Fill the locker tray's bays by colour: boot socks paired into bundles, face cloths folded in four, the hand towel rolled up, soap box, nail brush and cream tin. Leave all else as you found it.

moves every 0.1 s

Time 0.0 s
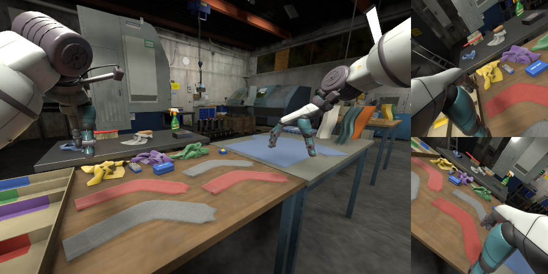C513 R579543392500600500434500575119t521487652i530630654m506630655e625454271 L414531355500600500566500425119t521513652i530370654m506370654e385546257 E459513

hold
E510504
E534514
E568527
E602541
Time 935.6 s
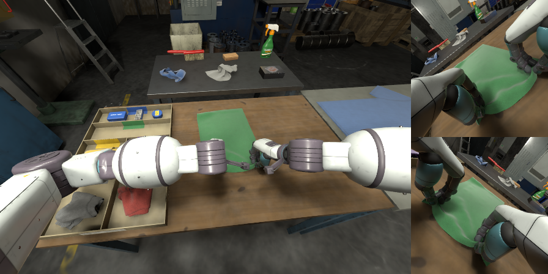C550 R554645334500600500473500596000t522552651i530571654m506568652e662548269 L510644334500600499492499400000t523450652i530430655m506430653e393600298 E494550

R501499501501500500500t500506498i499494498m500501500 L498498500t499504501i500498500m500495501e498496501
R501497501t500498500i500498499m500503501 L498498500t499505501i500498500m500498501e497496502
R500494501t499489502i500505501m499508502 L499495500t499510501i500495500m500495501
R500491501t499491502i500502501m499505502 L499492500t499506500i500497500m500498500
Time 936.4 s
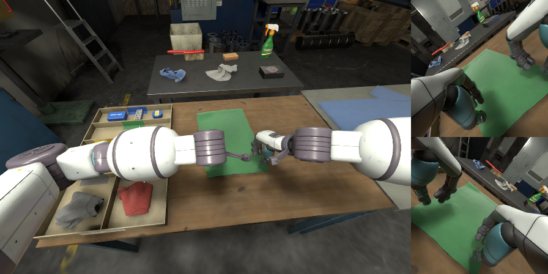C550 R554635337500600501473499596019t521538653i530578655m506578655e663546267 L509634336500600500492500400019t521462653i530423654m506422654e392595301 E494550

R498483524t500497500i500504500m500504500 L499482521t500505500i500495500m500495500e500486508
R496485535t500499500i500501500m500501500 L497485532t500502500i500498500m500498500e500487509
R493484547t500495500i500505500m500505500 L497486542t500504500i500495500m500495500e500485509
R492487552t500498500i500501500m500501500 L496489547t500502500i500498500m500498500e501486509
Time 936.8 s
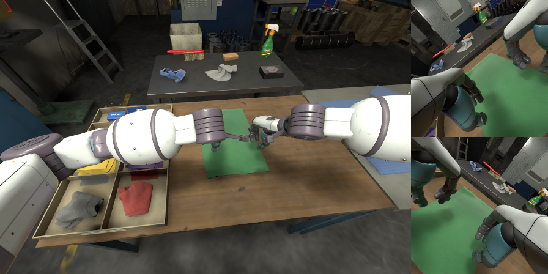C550 R553628352500600500473500596026t521535653i530581655m506581655e660543274 L508628350499600500492499400027t521466653i530418654m506418654e392590305 E494550

R493488557t500496500i500504500m500504500 L496489551t500505500i500495500m500495500e502486508
R494492557t500499500i500501500m500501500 L495492551t500502500i500498500m500498500e503488508
R494495555t500496500i500504500m500504500 L496495549t500505500i500496500m500496500e504490508
R494499551t500493500i500506500m500506500 L496498548t500505500i500495500m500495500e506492508
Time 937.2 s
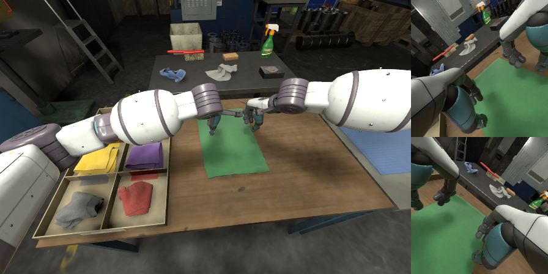C550 R550625374500600499473500596032t521532653i530584655m506585655e653540287 L507625370499600499492499400036t521470653i530414654m506414654e394584308 E494550

R494500548m500506500 L497501547e507494507
R495501547t501500500i499500500m500501500 L496503547t501501500i500499500m500499500e508495506
R496504547t501499500i500501500m500501500 L494506547t501502500i500499500m500499500e509496506
R496508548i500502500m500501500 L493507547e509496506
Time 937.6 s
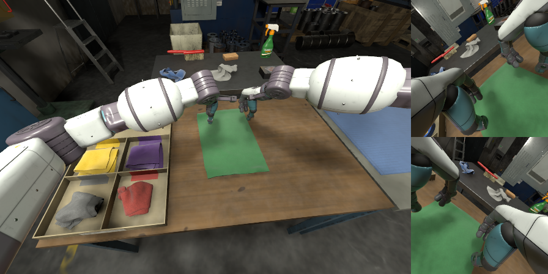C550 R548626394500600500473500596040t522528653i530588655m506588655e644540299 L505627389499600499492499400042t522473653i530411654m506411654e398582312 E494550

R496511548t500498500m500502500 L493510548e512498507
R497512546 L493511548i500499500e514498507
R498511538t500499500 L494511540e512500506
R499508527 L496508528e509500504
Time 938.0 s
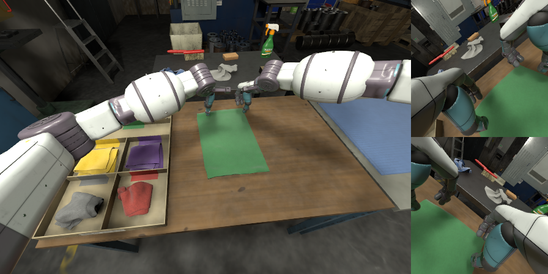C551 R547630410500600499473500596043t522527653i530590655m506590655e635541308 L503630406500600499492499400044t522474653i530410654m506410654e404580314 E494550

R500505513 L498505513e504501501
R500500504 L500500504
hold
hold
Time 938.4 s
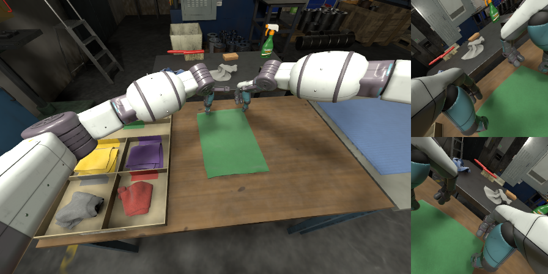C550 R547631413500600500473500596043t521526653i530590655m506590655e633542311 L503631409500600500492500400044t522474653i530410654m506410654e405580316 E494550

hold
hold
hold
R497504502 L498504500
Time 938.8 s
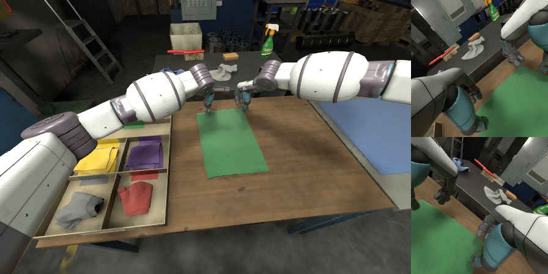C551 R547631413500600500473500596043t521526653i530590655m506590655e633542310 L503631408500600500492500400044t522474653i530410654m506410654e405580315 E494550

R494509505t500499500i500501500m500501500 L496508501m500499500
R491515508 L494515502
R490517510t500499500 L493518503t500501500i500499500m500499500
R492518508t500499500e488507510 L494519503
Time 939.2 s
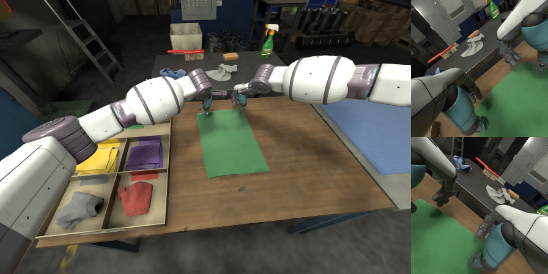C551 R543637416500600500473500596045t521526653i530591655m506591655e629545313 L500637409500600500492500400045t522474653i530409654m506409654e405583314 E494550

R494517506e490505508 L496516502
R496515503 L499514501
R498514501 L501512500501500499500
R500513500 L500513500e501504498
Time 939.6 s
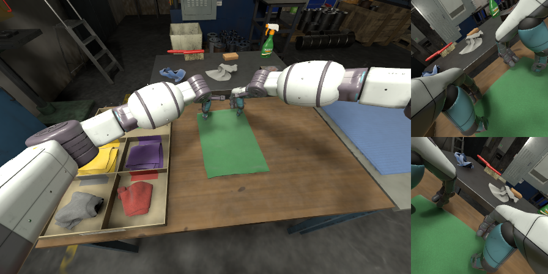C550 R542643417500600500473500596045t521525653i530591655m506591655e626547316 L500643410500600500492500400046t521475653i530409654m506409654e405585313 E494550

R500512501 L499512500
R499508500 L499509501
R499506500 L499508499
L500504500
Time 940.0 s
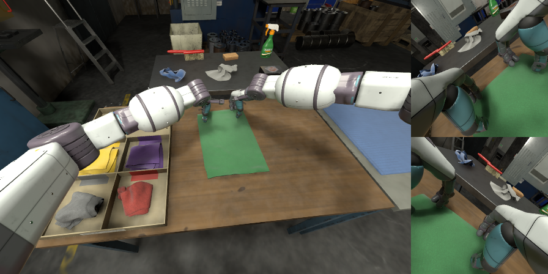C551 R542646418500600500473500596045t521525653i530591655m506591655e625549316 L499646410501600500492500400046t521475653i530409654m506409654e405587312 E494550

R500501500
hold
Lm500499500
hold
R500501500 L500501500
R500502500 L500502500
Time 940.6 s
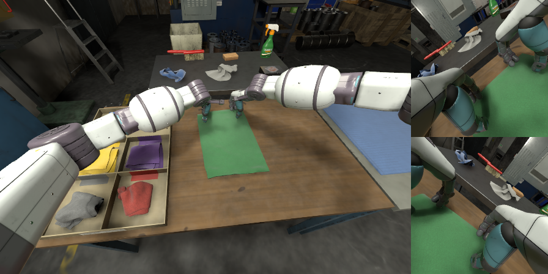C550 R542647418500600500473500596045t521525653i530591655m506591655e625549316 L499647410501600501492501400046t521475653i530409654m506409654e405587312 E494550

R500504500
R500504500 L500503500m500499501
R500505500
Rm500501500 L500503500
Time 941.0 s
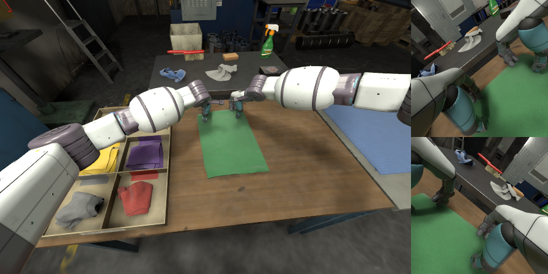C550 R542647418500600501473499596045t521525653i530591655m506591654e625550317 L499647410501600501492501400046t521475653i530409654m506409654e405588312 E494550

hold
Ri500501500 L500504500
Rt500501500i500499500
Rt501507499i500496499m500498499 L500504500t500493499i500504499m500502499
Rt501513498i500492499m500496499 Lt501486498i500509499m500505499
Rt501516497i500490498m500495499 Lt501481497i500512498m500507499
